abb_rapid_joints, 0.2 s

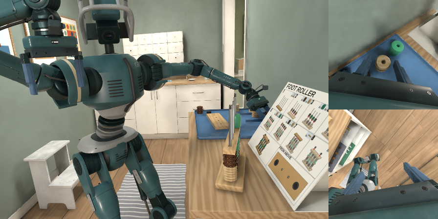R joints 17 119 19 123 -45 102 -141, 259 -326 345, 0 0 -100, 0 -100 0, 110. L joints 92 85 -118 72 -37 31 -62, 501 588 53, 70 -19 -68, -26 -97 0, 60. Torso joints 407. Base. Camera 841 -560 408, -66 71 -25, 74 67 -7
T_ROB_R: MoveAbsJ [16.7,119.3,19.3,122.9,-45.1,101.8,-141.4], vmax, fine, tool0;
T_ROB_R: g_MoveTo 110.0;
T_ROB_L: MoveAbsJ [92.5,85.2,-117.9,72.0,-36.8,31.2,-61.8], vmax, fine, tool0;
T_ROB_L: g_MoveTo 59.6;
Set_torso [407.1];
Set_base [0.0,0.0,0.0];

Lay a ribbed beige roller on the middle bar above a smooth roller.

T_ROB_L: MoveAbsJ [89.5,83.5,-117.8,70.6,-31.9,29.5,-65.8], vmax, fine, tool0;
